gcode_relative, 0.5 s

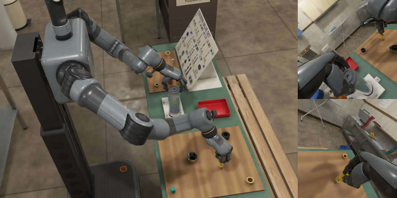R 619 -352 86, 0 0 -100, 63 -78 0, 2, tips 17 36 123, 24 54 124, 6 54 125, -13 40 66. L 480 -11 204, 2 -1 -100, -98 19 -2, 49, tips 17 -13 123, 26 -78 125, 6 -79 124, -14 -43 56. Base. Camera 283 -1166 1310, 4 71 -70, 99 -14 -8

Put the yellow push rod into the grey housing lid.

T1 G91 G1 X0.0 Y0.0 Z0.0 A0.0 B0.0 C0.0 S0.0
T1 M100 (thumb) 0.5 2.0 -1.0
T1 M100 (index) 0.1 -2.8 -0.5
T1 M100 (middle) 0.0 -1.3 -0.5
T1 M100 (ring) -0.1 0.1 -3.9
T2 G91 G1 X0.6 Y-0.1 Z-6.7 A0.0 B0.0 C0.0 S33.8
